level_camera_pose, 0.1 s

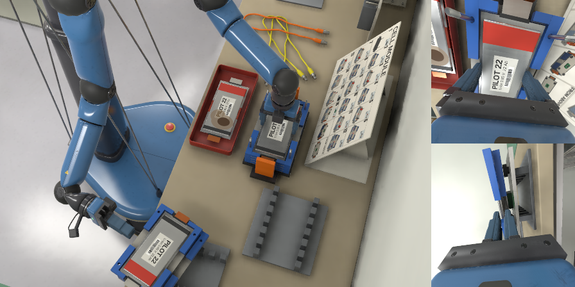R -266 1594 606, 83 -1 -55, 0 100 0, 12. L 169 1600 952, 0 100 0, 94 0 -33, 90. Base. Camera 1677, -1 87 48, 100 2 0
R434898401583499445500600500012 L542900488500600500594500467090 B500500500

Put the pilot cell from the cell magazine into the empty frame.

L542900488500600499594500467094
